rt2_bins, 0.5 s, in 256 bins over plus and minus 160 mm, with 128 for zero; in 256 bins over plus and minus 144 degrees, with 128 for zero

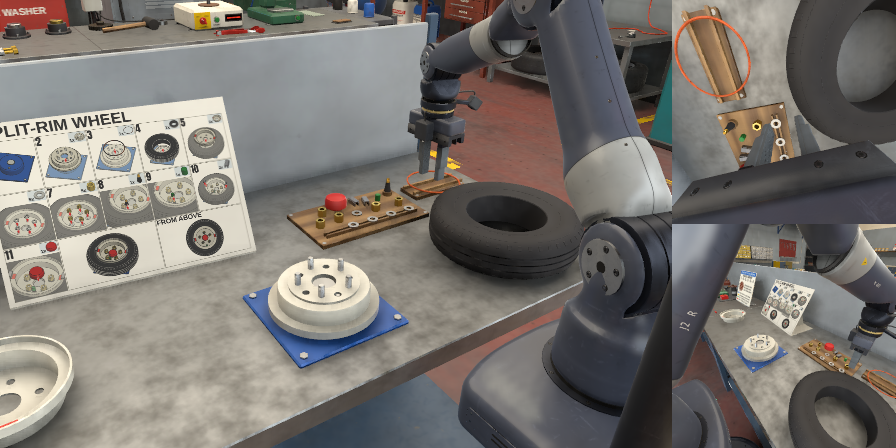R 586 -156 109, -1 0 -100, -100 -9 1, 32. Base. Camera -206 612 573, 73 -49 -48, -55 -84 2

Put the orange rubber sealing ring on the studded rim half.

0 158 66 108 128 128 112 206 128 128 128
